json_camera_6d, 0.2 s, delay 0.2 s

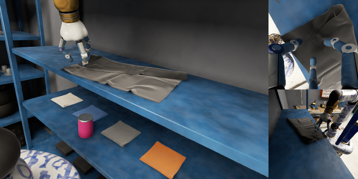R -211 -123 634, -1 72 69, 100 -5 6, 59, tips 0 -38 147, 33 19 146, -33 19 147. Camera 1424, 10 -92 -39
{"arm": {"position": [-0.211, -0.123, 0.634], "rotation": [-0.077, -0.690, 0.720, 0.997, -0.045, 0.063], "gripper": 0.059, "thumb": [0.000, -0.038, 0.147], "index": [0.033, 0.019, 0.146], "middle": [-0.033, 0.019, 0.147]}}

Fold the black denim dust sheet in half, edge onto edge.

{"arm": {"position": [-0.207, -0.131, 0.631], "rotation": [-0.104, -0.763, 0.638, 0.994, -0.061, 0.090], "gripper": 0.060, "thumb": [0.000, -0.038, 0.147], "index": [0.033, 0.019, 0.146], "middle": [-0.033, 0.019, 0.146]}}
